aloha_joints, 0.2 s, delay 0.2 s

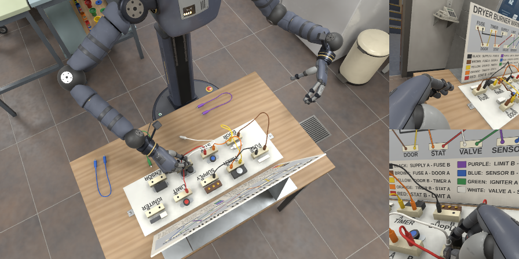R joints 24 67 -53 93 118 -12 -6, 539 -297 47, 15 67 -73, 99 -9 13, 0, tips 15 36 125, 18 57 127, 7 45 63, -10 43 56, -22 42 51. L joints 17 31 3 88 88 -74 0, 539 236 139, -15 -79 -59, -96 25 -9, 96, tips 15 12 123, 21 -106 124, 4 -106 125, -13 -107 122, -28 -104 102. Torso joints 763. Camera 941 -442 1131, -42 20 -89, 51 86 -4
[0.294, 0.548, 0.045, 1.543, 1.532, -1.293, -0.007, 1.00, 0.015, 0.012, 0.123, 0.021, -0.106, 0.124, 0.004, -0.106, 0.125, -0.013, -0.107, 0.122, -0.028, -0.104, 0.102, 0.421, 1.167, -0.919, 1.622, 2.060, -0.203, -0.101, 0.00, 0.015, 0.036, 0.125, 0.018, 0.057, 0.127, 0.007, 0.045, 0.063, -0.010, 0.043, 0.056, -0.022, 0.042, 0.051, 0.763]

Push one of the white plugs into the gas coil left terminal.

[0.293, 0.548, 0.046, 1.544, 1.532, -1.293, -0.007, 1.00, 0.015, 0.012, 0.123, 0.021, -0.106, 0.124, 0.004, -0.106, 0.125, -0.013, -0.107, 0.122, -0.028, -0.104, 0.102, 0.421, 1.170, -0.918, 1.626, 2.060, -0.204, -0.100, 0.00, 0.017, 0.053, 0.119, 0.019, 0.038, 0.119, 0.007, 0.045, 0.063, -0.010, 0.043, 0.056, -0.021, 0.041, 0.051, 0.764]
